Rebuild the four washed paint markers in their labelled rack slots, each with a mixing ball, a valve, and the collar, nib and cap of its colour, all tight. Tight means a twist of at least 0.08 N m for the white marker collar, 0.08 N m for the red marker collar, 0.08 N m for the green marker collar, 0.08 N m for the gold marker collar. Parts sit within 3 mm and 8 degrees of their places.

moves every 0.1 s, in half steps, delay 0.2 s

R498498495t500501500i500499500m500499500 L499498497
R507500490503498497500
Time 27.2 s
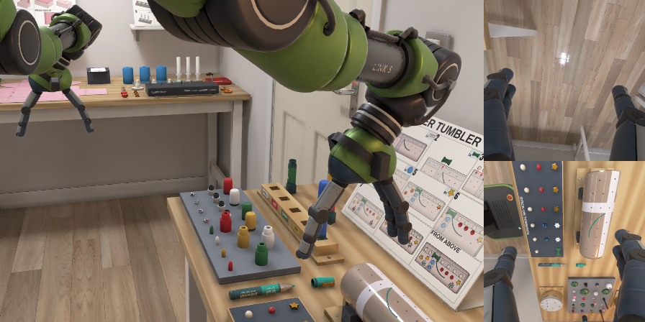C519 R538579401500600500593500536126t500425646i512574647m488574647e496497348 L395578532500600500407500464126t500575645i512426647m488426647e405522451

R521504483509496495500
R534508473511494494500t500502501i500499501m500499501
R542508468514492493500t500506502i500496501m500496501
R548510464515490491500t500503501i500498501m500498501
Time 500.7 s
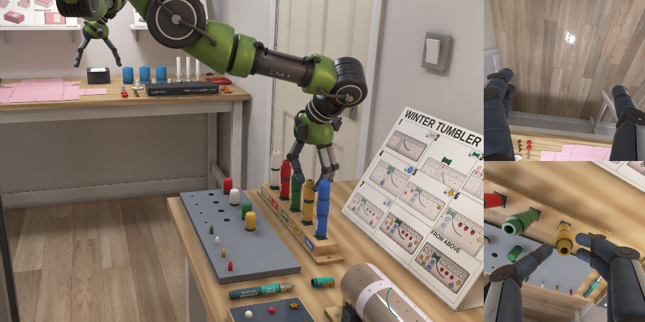C519 R539598504500600500575500434030t500476645i512523646m488523646e472512482 L372568715500600500406500465126t500575645i512426647m488426647e382511635

R499498497500410500500
R496496498500410500500
R496496498499410502500
R496496498499410502500
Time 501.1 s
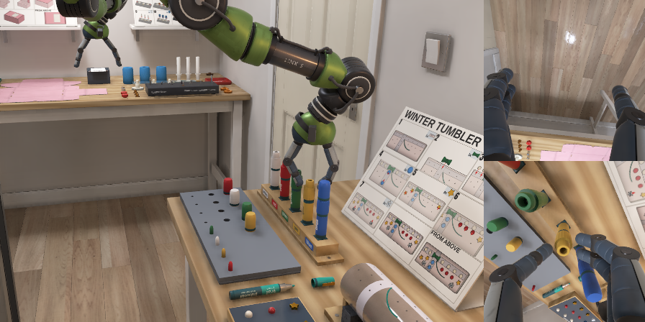C519 R539598504500600500599500483030t500476645i512523646m488523646e480505486 L372568715500600500406500465126t500575645i512426647m488426647e382511635

R496498498500410500500
R496498498500410500500
R496498498500410500500
R496498498498410499500
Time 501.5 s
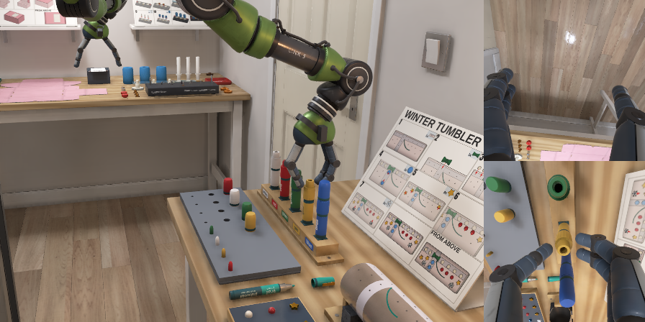C519 R539598504500600500593500536030t500476645i512523646m488523646e481502491 L372568715500600500406500465126t500575645i512426647m488426647e382511635

R497498497498412499500
R497500497498412499500
R497500497500412500500
R496498498500410500500
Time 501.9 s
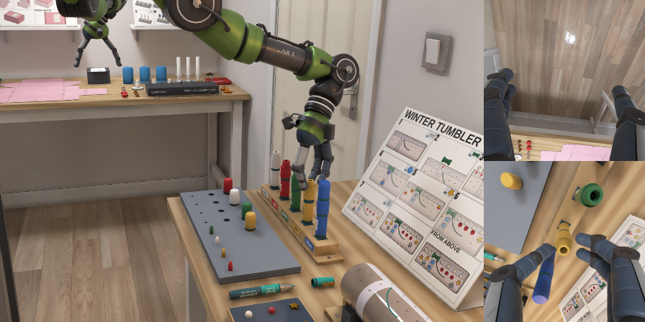C519 R539598504500600500561500579030t500476645i512523646m488523646e474508494 L372568715500600500406500465126t500575645i512426647m488426647e382511635

R496498498500410500500
R497498497500410500500
R497500497501410498500
R497500497501410498500
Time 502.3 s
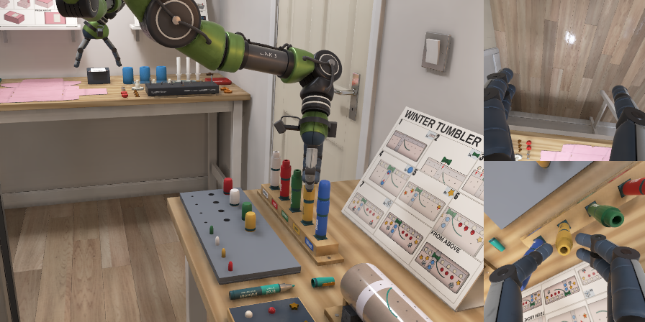C519 R539598504500600500512500599030t500476645i512523646m488523646e464515493 L372568715500600500406500465126t500575645i512426647m488426647e382511635

R497500497499410497500
R499498497499410497500
R499498497501412498500
R499498497500412500500
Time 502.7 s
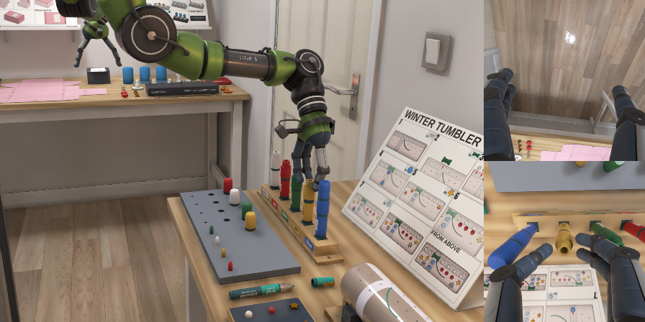C519 R539598505500600500459500591030t500476645i512523646m488523646e454521489 L372568715500600500406500465126t500575645i512426647m488426647e382511635

R499500497500412500500
R499500497501410498500
R497500497501410498500
R498498495501412498500
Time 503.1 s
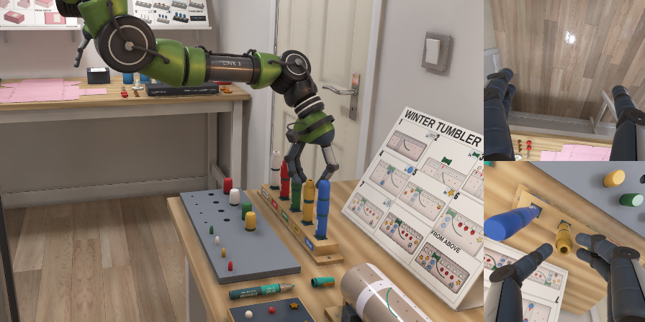C519 R539598505499600500418500557030t500476645i512523646m488523646e445525485 L372568715500600500406500465126t500575645i512426647m488426647e382511635

R500498496501426498500
R501498494501442498500t500504500i500497500m500496500
R503498497501466498500t500502500i500499500m500498500
R503498497t500507498i500495499m500494499
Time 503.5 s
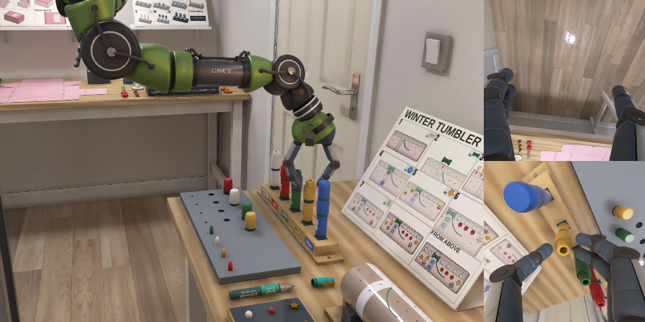C519 R539598505500600500400500509030t500476645i512523646m488523646e440527482 L372568715500600500406500465126t500575645i512426647m488426647e382511635

Rt500501500i500499500m500499500
R501500498502498501500t500506498i500495499m500495499
Rt500499501i500500501m500500501
Rt500503500i500498500m500497500
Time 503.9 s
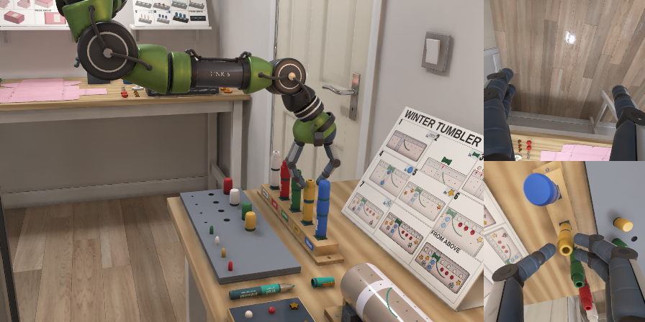C519 R539598504501600500400501494022t500481644i512520646m488519646e439527481 L372568715500600500406500465126t500575645i512426647m488426647e382511635

Rt500497502i500501501m500502501
Rt500502501i500497500m500496500
Rt500503500i500496500m500496500
R498498499t500505500m500495500
Rt500505500i500496500m500495500
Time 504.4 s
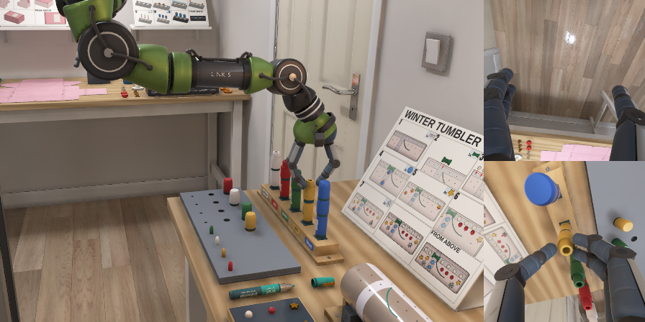C519 R539598504500600501400500494020t500481646i512519646m488518647e440527481 L372568715500600500406500465126t500575645i512426647m488426647e382511635

Rt500504500i500496500m500495500
Rt500501500i500496500
Rt500503499i500498500m500497499
Rt500510496i500494498m500493497
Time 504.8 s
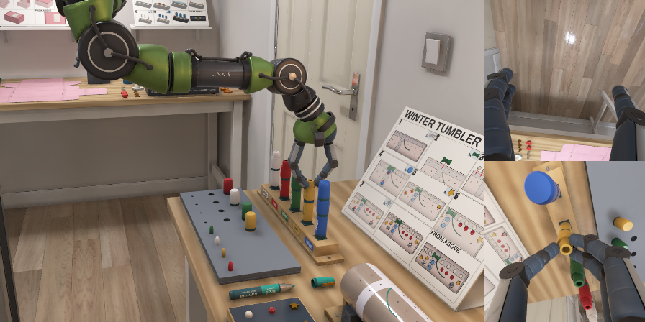C519 R539598505500600501400500494011t500485646i512514647m488513647e440527481 L372568715500600500406500465126t500575645i512426647m488426647e382511635

Rt500516493i500490496m500489495
Rt500516492i500489495m500488494
Rt500514494m500488495
Rt500511496i500490496m500489496
Rt500510496
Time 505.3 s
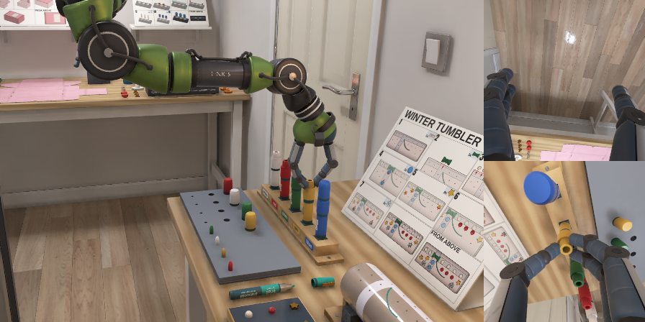C519 R539598505500600500400500494009t500488645i512514647m488513647e440527481 L372568715500600500406500465126t500575645i512426647m488426647e382511635

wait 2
R499500497501508498500
R499500497501518498500
R499500497498530499500
R499500497498540499500
R500500496498544499500
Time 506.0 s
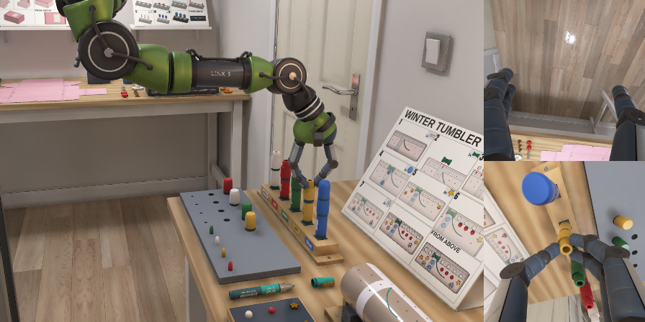C519 R539598505500600501400500498009t500487645i512514647m488513647e440527481 L372568715500600500406500465126t500575645i512426647m488426647e382511635

R500500496501546498500
R500500496501548498500
R500502496501548498500
R498502495498548499500
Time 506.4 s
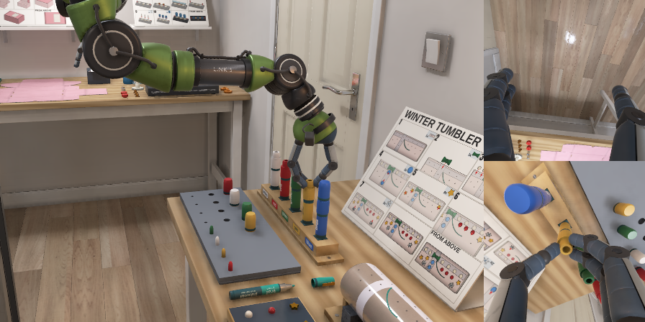C519 R539598505500600500403500522009t500487645i512514647m488513647e441527483 L372568715500600500406500465126t500575645i512426647m488426647e382511635

R498502495498548499500t500511496i500489496
R500502496500548500500t500514494m500488495
R498502495500548500500t500515493i500488495m500487494
R498502495500546500500t500516493i500487495m500486494
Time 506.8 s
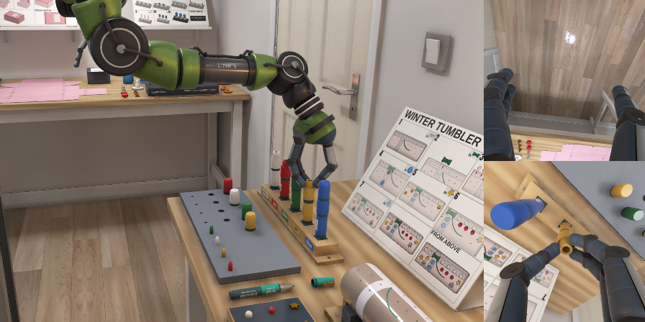C519 R539598504500600500413500549009t500487645i512514647m488513647e444526484 L372568715500600500406500465126t500575645i512426647m488426647e382511635

R497502497498546499500
R497502497498548499500
R497502497497548501500
R500502496499548502500
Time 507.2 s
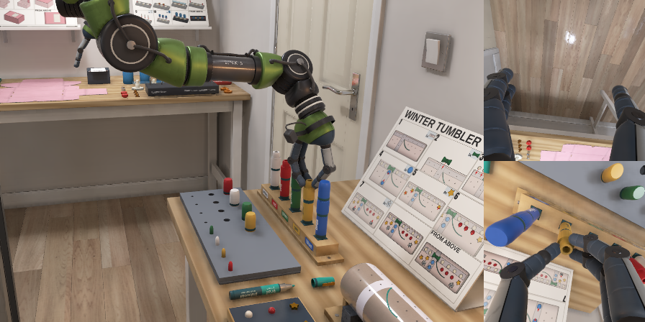C519 R539598504501600501430500572009t500488645i512514647m488513647e448524486 L372568715500600500406500465126t500575645i512426647m488426647e382511635

R499502497500548500500
R498502495500548500500
R497502497498546499500
R497502497497546501500
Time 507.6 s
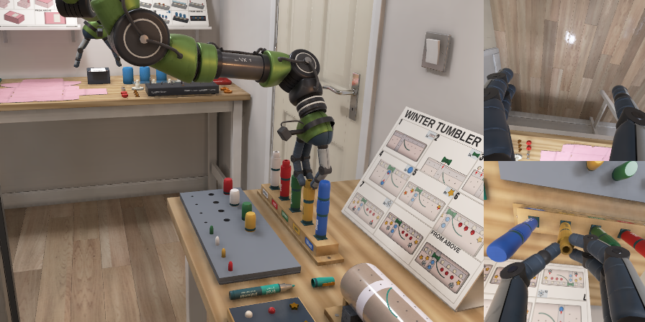C519 R539598504500600501454500589009t500488645i512514647m488513647e453522489 L372568715500600500406500465126t500575645i512426647m488426647e382511635

R497502497499546502500
R497502497499548502500
R497502497500548500500
R497502497498548499500
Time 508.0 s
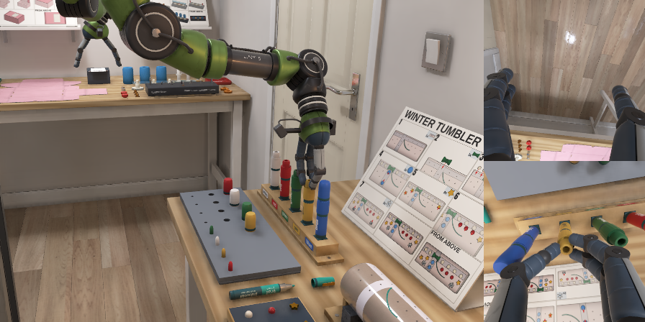C519 R539598504501600500480500598009t500488645i512514647m488513647e458519491 L372568715500600500406500465126t500575645i512426647m488426647e382511635

R497502497500548500500
R498502495499548502500
R497502497499548502500
R497502497499546502500
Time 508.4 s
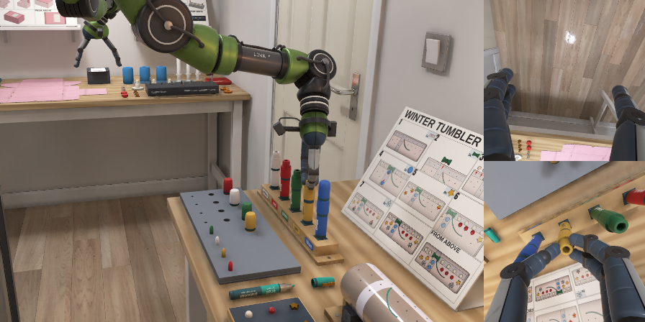C519 R539598504501600500509500600009t500488645i512514647m488513647e463516492 L372568715500600500406500465126t500575645i512426647m488426647e382511635

R495502496499546502500
R495502496500548500500
R495502496499548502500
R497502497499548502500
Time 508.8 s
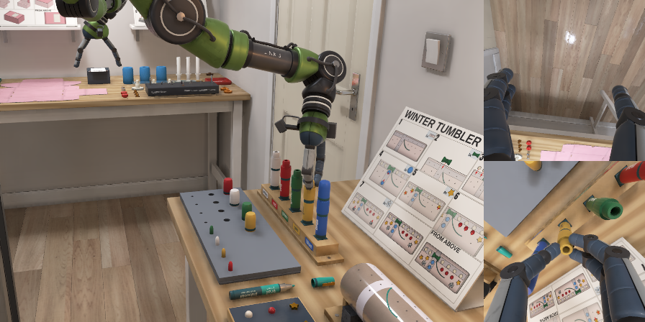C519 R539598504501600500536500593009t500488645i512514647m488513647e469512493 L372568715500600500406500465126t500575645i512426647m488426647e382511635

R497502497499548502500
R496502498500548500500
R494502498500548500500
R494502498501548503500
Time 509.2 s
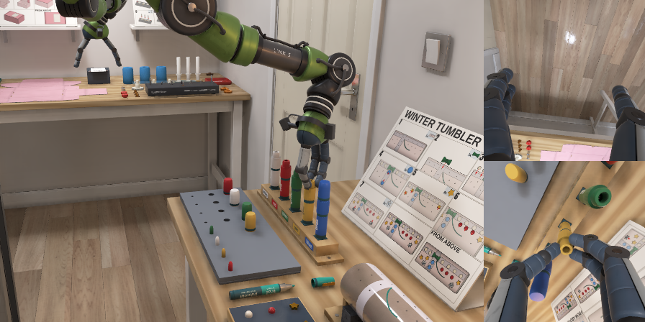C519 R539598504501600499562500579009t500488645i512514647m488513647e474508493 L372568715500600500406500465126t500575645i512426647m488426647e382511635

R494502498501548503500
R494502498501548503500
R494502498500546500500
R494502498502546501500
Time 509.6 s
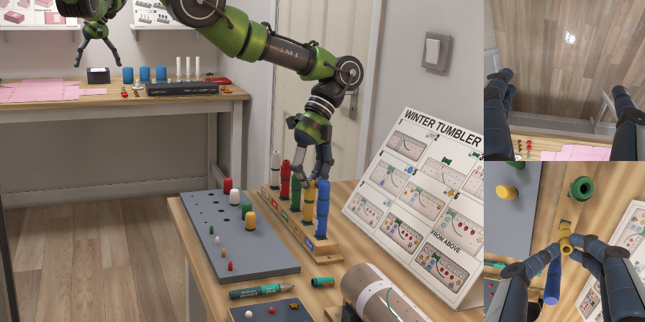C519 R539598504500600499581500558009t500488645i512514647m488513647e478505492 L372568715500600500406500465126t500575645i512426647m488426647e382511635

R494502498502548501500
R494502498501548503500
R494502498501548503500
R494502498501548503500
